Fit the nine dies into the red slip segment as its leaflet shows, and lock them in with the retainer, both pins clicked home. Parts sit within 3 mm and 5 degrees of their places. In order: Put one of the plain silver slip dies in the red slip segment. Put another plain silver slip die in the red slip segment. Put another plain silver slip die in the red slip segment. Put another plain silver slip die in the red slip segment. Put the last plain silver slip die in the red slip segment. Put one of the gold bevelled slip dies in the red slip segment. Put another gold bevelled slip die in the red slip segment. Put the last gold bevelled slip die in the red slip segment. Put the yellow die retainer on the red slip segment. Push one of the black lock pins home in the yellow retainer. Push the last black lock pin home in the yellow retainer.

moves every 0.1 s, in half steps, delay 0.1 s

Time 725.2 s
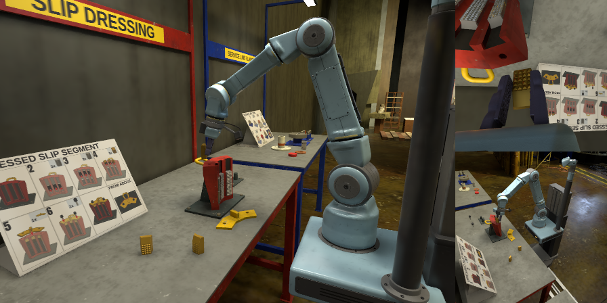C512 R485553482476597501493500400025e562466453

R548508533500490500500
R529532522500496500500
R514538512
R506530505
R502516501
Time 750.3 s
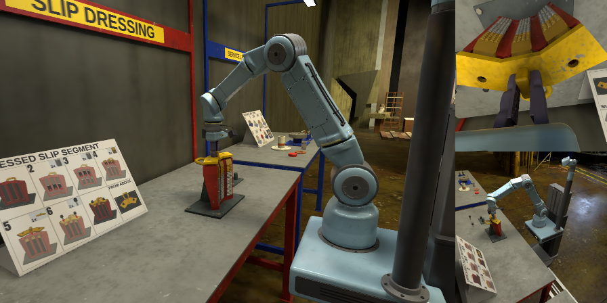C512 R488561504500600500456499410014e541474454

R501504498498498499500
R501504498
hold
hold
hold
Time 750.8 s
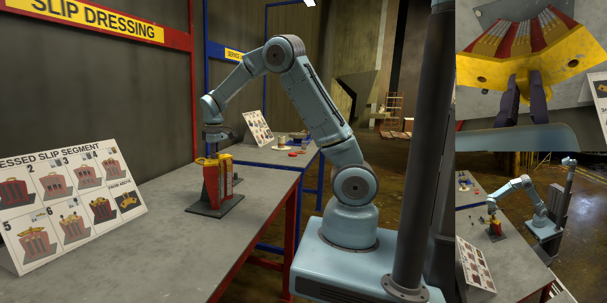C512 R488563504501600499457499410014e540475454

R500500500500500500514
R500500500500500500510
hold
hold
hold
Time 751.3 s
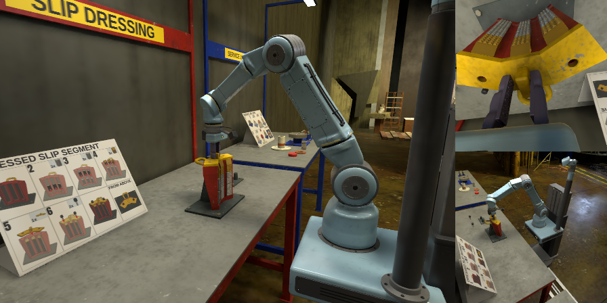C512 R488563504501600499457499410024e540475454

hold
R498476496
R497454495
R498450506
R492464525500498500510
R489496556500490500500
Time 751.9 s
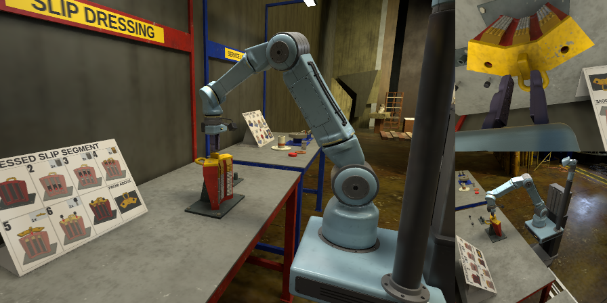C512 R487555505501600499457499410024e543474453

R486524585500476500500
R483546601500460500500
R482558608500448500500
R481564609502438501500
R480566611500434503500
